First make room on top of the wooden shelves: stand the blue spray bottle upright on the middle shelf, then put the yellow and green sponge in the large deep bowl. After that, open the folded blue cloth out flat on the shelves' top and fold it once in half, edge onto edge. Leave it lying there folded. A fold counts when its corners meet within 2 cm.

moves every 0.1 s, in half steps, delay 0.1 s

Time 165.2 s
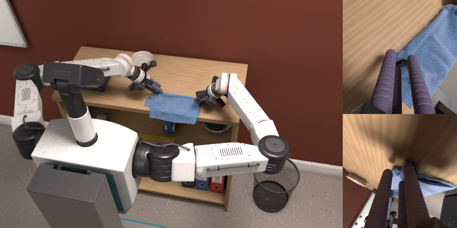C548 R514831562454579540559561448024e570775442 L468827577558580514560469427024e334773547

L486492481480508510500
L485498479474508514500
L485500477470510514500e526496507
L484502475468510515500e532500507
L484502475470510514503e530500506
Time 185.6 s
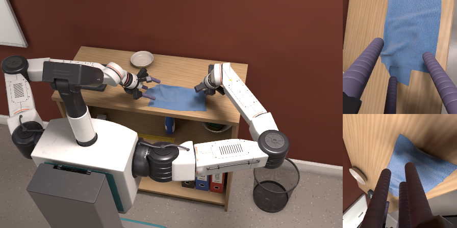C548 R517820569466581547575554462030e570771444 L462819570562572531507534406076e326760545

R514500516491508516500e494516522 L495500495503522493500e486474491
R506500507495504507500 L506500489501514496500e514428499
R505498503497504505500 L500496492502508498500e524408497
R502498502499502504500 L488500502e523408491
R498498502499502504500 L485498507500502500500e528410488
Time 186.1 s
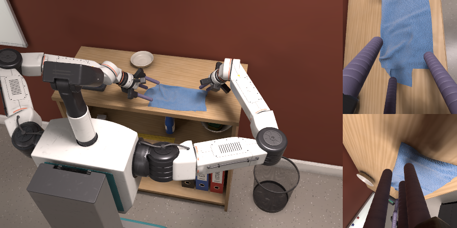C548 R520820572458580543566559453026e569773449 L461820570569568522494536407080e323749542

R501498504498502502500 L496500499500506500500e543414489
R503498504498502502500 L503502493500506498500e550418487
R503498504497502505500 L498502498500504500500e554418483
R501498504497502505500 L485496505502504500500e554416474
R503498504497502505500 L483496508502504500500e557422472
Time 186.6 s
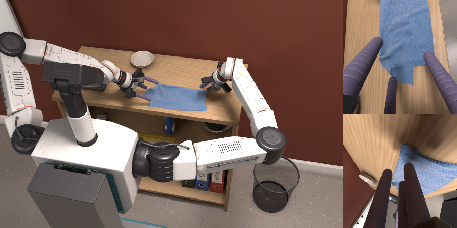C548 R521820574456579542563561451026e569773450 L460820571571568519491536407080e333725538

R503498505497504505500 L486498503502506500500e562432475
R501498504497502505500 L492500500502506500500
hold
R498498498
hold
